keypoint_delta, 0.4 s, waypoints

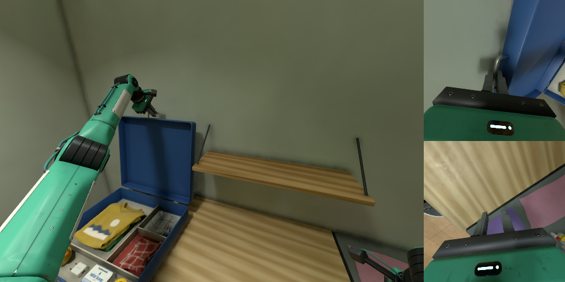R 386 503 191, 6 98 16, 67 -16 73, 30. L -311 153 841, 24 71 66, -25 70 -67, 8. Base. Head 20 20. Camera 695, 0 35 94, 100 0 0

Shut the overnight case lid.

R501500500499501501499501501 L497497491503496504500502498 B500500500
